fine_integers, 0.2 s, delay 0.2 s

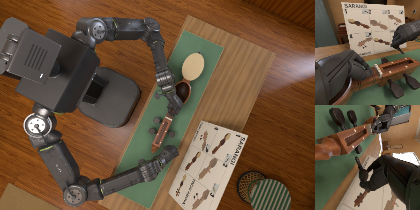R 612 -104 95, 57 0 -82, -1 100 0, 16, tips 12 19 104, 12 57 105, 6 37 55, -8 34 50, -18 34 45. L 515 65 88, 3 -65 -76, -100 -3 -2, 0, tips 16 -36 103, 14 -44 104, 6 -38 53, -8 -36 47, -18 -35 43. Base. Camera 484 0 1095, -5 7 -100, 90 45 -1
61161,-10390,9471,-116,25391,-13,1579,1229,1851,10448,1226,5694,10524,554,3686,5509,-792,3444,4954,-1789,3378,4490,51504,6516,8790,18381,-18050,6973,0,1590,-3576,10319,1447,-4379,10372,573,-3830,5317,-813,-3609,4719,-1827,-3529,4264,0,0,0

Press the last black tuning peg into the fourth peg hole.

60881,-8512,8686,-298,25615,92,80,1249,2500,10338,1296,5075,10398,544,3686,5581,-892,3531,4865,-1766,3383,4475,51323,6202,7316,18411,-18041,6705,0,1339,-3939,10106,1458,-3910,10234,573,-3745,5367,-811,-3535,4756,-1781,-3461,4316,-24,-4,-2
